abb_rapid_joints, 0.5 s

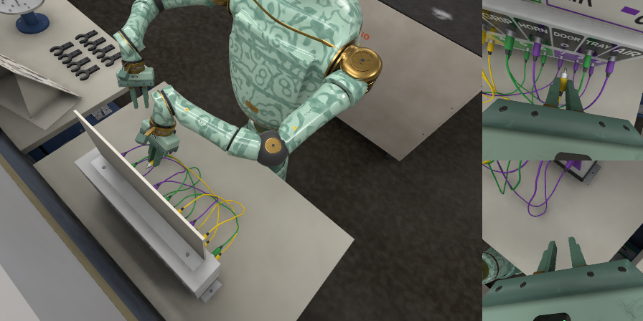R joints 31 62 -33 121 98 -91 19, 421 -269 165, 26 32 -91, 77 -64 0, 25. L joints 76 0 -78 77 82 -111 109, 534 -51 190, 41 2 -91, 1 -100 -1, 13. Torso joints 423. Base. Camera 716 385 982, -41 -28 -87, -69 72 9
T_ROB_R: MoveAbsJ [31.5,62.1,-33.2,120.5,97.8,-90.8,19.1], vmax, fine, tool0;
T_ROB_R: g_MoveTo 24.7;
T_ROB_L: MoveAbsJ [75.9,-0.1,-78.1,76.8,82.2,-110.7,108.7], vmax, fine, tool0;
T_ROB_L: g_MoveTo 12.6;
Set_torso [423.4];
Set_base [0.0,0.0,0.0];

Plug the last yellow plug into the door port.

T_ROB_R: MoveAbsJ [31.5,62.1,-33.2,120.5,97.8,-90.7,19.1], vmax, fine, tool0;
T_ROB_L: MoveAbsJ [74.7,-1.4,-77.5,69.9,77.3,-104.1,101.7], vmax, fine, tool0;
T_ROB_L: g_MoveTo 0.0;
Set_base [0.1,0.0,0.0];
